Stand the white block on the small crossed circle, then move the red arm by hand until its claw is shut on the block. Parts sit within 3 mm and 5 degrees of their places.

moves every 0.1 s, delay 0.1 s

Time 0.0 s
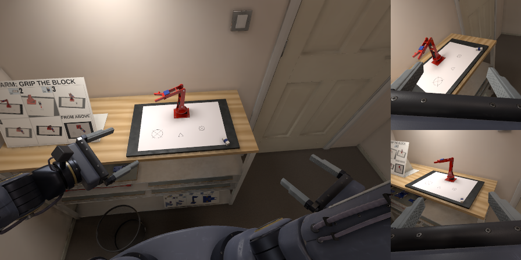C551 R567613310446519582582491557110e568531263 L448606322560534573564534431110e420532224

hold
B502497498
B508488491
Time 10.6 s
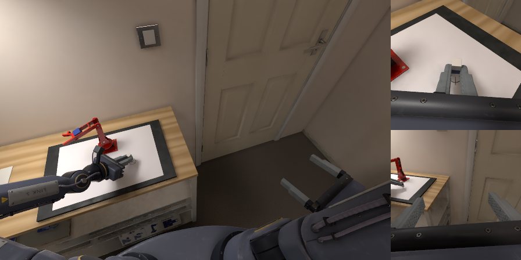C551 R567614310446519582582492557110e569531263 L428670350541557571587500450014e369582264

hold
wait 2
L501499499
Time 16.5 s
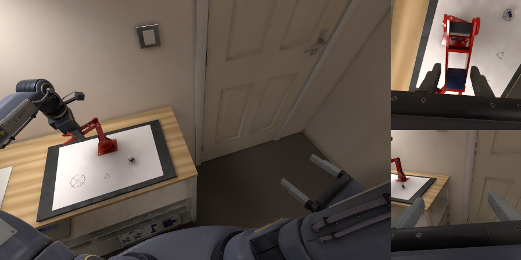C551 R567613309446519582582492557110e569530263 L384645361509599506557499418038e376579280

hold
hold
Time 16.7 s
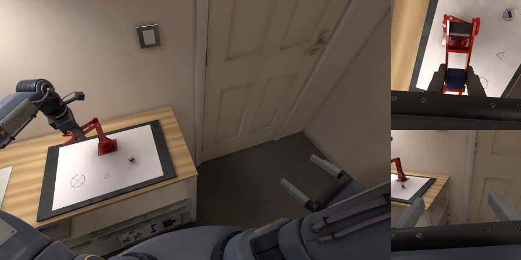C551 R567613309446519582582492557110e569530263 L384645361510599506557499418032e376579280

L500499499501500500494
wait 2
L501499498500496500500
L502499497500492500500
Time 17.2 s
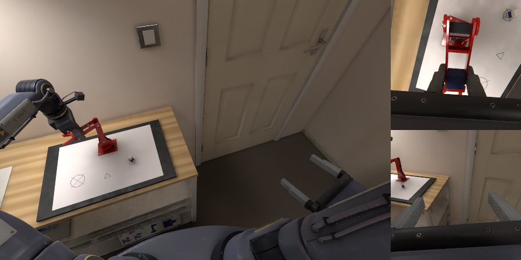C551 R567613309446519582582492557110e569530263 L384645361510599506558499418032e376579279

L504499495500488500500
L505499494500485500500
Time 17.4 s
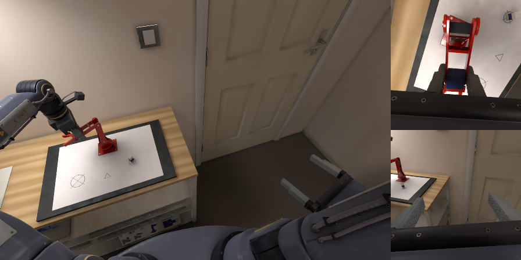C551 R567613310446519582582491557110e569530263 L385645361509599507563499422032e376578279

L506499493500482500500
L507499493501481500500
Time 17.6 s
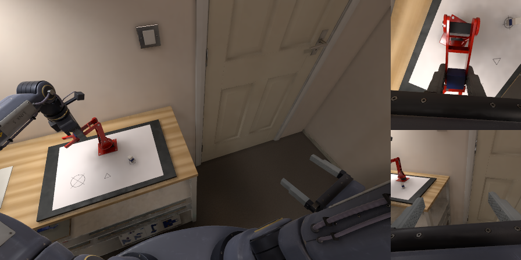C551 R567613310446519582582491557110e569530263 L386645359508599508572499431032e376576277

L507499494501481501500
L507499495500482501500
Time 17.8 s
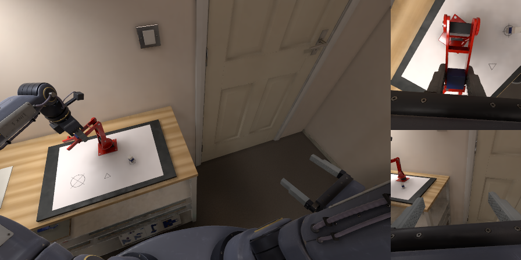C551 R567613310446519582582492557110e569530263 L388645358507599509582499442032e377574275

L507499495500482501500
L508499495500481501500
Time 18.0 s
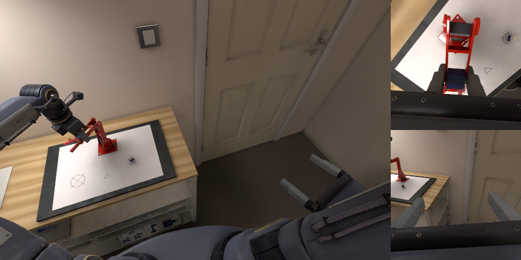C551 R567613310446519582582492557110e569530263 L390645357506599510590499456032e378572275

L508499496500481501500
L508499497501482501500
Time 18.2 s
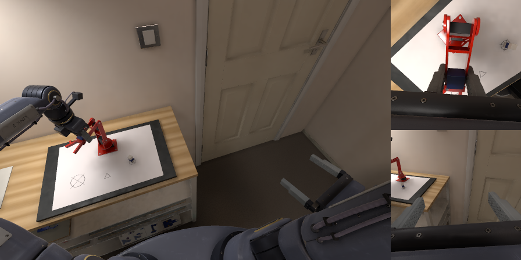C551 R567613310446519582582492557110e569530263 L391645356504599510594499466032e379570274

L508499497501482501500
L509499497500481501500
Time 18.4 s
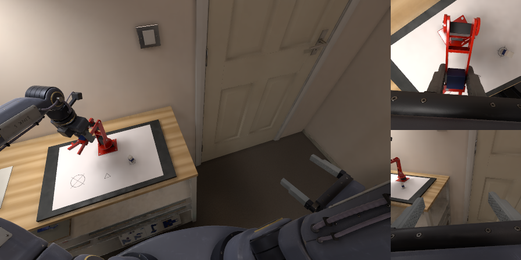C551 R567613310446519582582492557110e569530263 L393645356503599511598499479032e380568274

L509499498501481501500
L509500498501482501500
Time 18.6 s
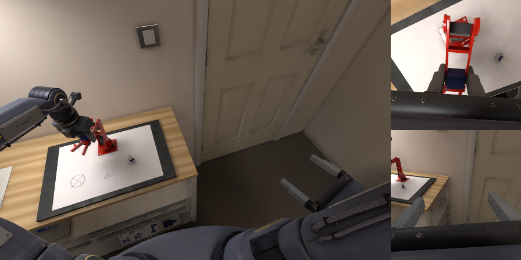C551 R567613310446519582582492557110e569530263 L395645356501599511600499494032e381566274

L509500497502482501500
L509500496503482501500
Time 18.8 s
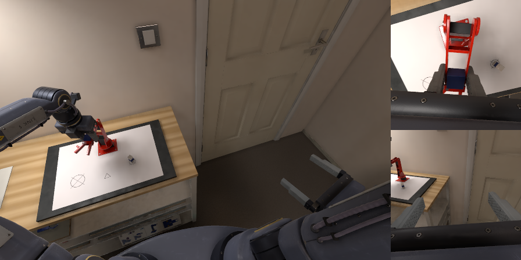C551 R567613310446519582582492557110e569530263 L397645356500599513600499507032e383564274

L510500496503482501500
L510501497504482502500
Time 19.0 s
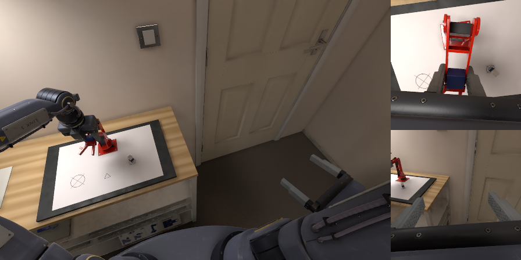C551 R567613309446519582582492557110e569530263 L399646355498599515598499520032e384562274

L511502497505482502500
L511502497505482503500
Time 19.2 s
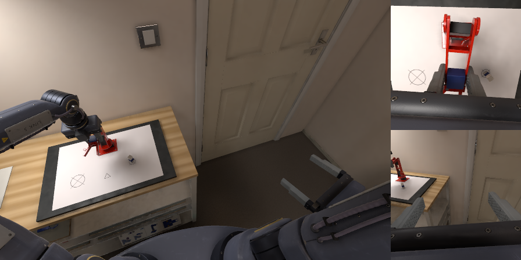C551 R567613309446519582582492557110e569530263 L401646355494598518594499534032e386559273

L512502497505482503500
L512503498505483504500e510493506
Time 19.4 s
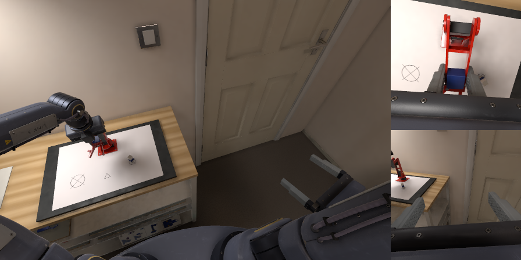C551 R567613309446519582582492557110e569530263 L403647355490597521589499546032e388557274

L513504499505483505500
L513504500505483505500
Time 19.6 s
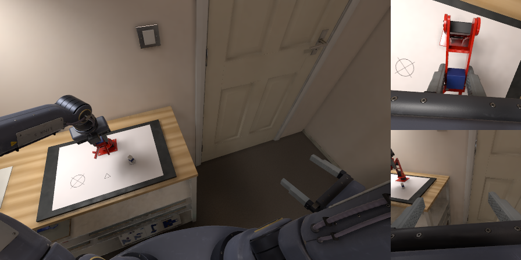C551 R567613309446519582582492557110e569530263 L406648355484596523582499557032e391556276

L513504501505483505500
L513505502504484505500
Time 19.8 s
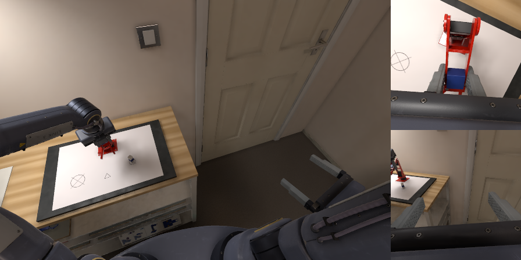C551 R567614309446519582582492557110e569531263 L408649355478594525574499567032e394555279

L513506503504484506500
L514508503505484507500
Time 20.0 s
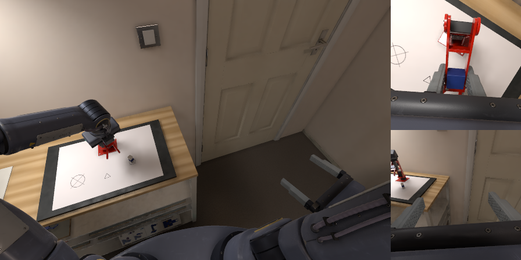C551 R567614309446519582582492557110e569531263 L411650356471592525565499576032e397555283

L514510503505485509500
L513512502506488510500
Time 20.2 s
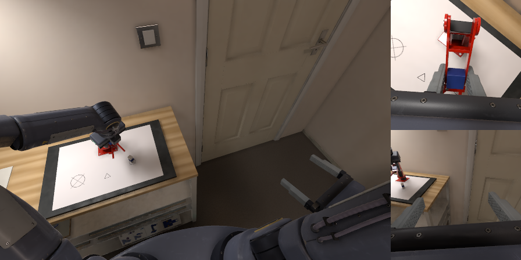C551 R567614309446519582582492557110e569531263 L413651357463589525555499583032e401556289

L511514500506493512500
L509515497506497512500
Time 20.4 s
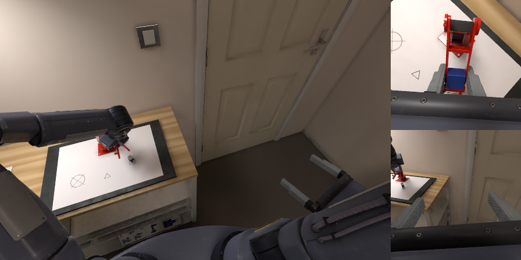C551 R567614309446519582582492557110e568531263 L416654358453584527548499588032e406558294

L507514496505499511500
L505513497504500509500
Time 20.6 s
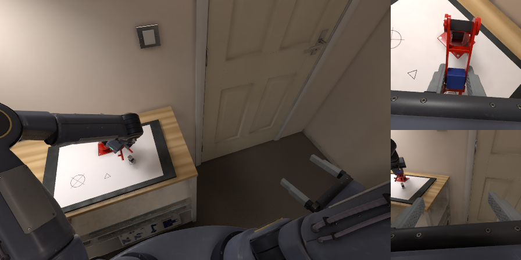C551 R567614309446519582582492557110e568530263 L417657357445578530547499588032e410559298

L504511497503500508500
L503510498503500507500
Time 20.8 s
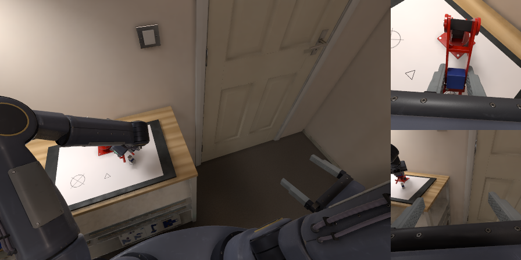C551 R567614309446519582582492557110e568531263 L418659357440573532547499588032e413562302

L502507498502500505500
L501505498501501503500
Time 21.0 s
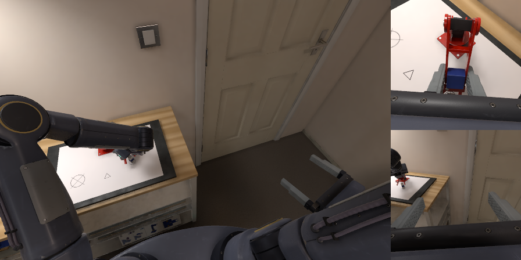C551 R567614309446519582582492557110e568531263 L418661357436569534547499588032e415563304

hold
hold
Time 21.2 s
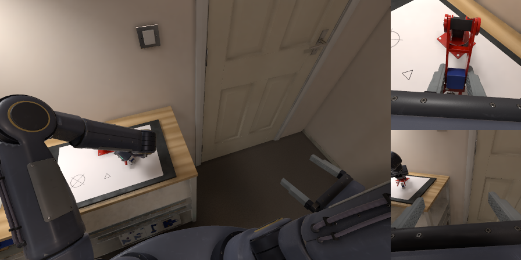C551 R567614309446519582582492557110e568531263 L419662357435568535547499588032e415564305

hold
L501501499499500500500
hold
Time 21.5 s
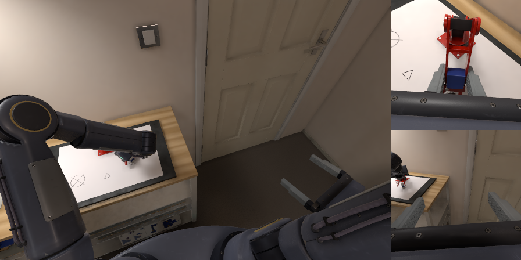C551 R567614310446519582582492557110e569531263 L419662357435568535547499588032e415564305

L501502499500500501500
L500501499500500501540
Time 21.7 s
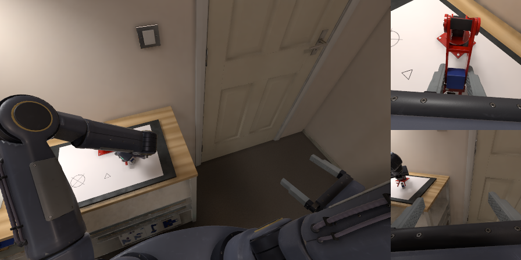C551 R567614310446519582582492557110e569531263 L419662357435567535547500588032e416564306

L500500499499500500540
L500500499499501500540
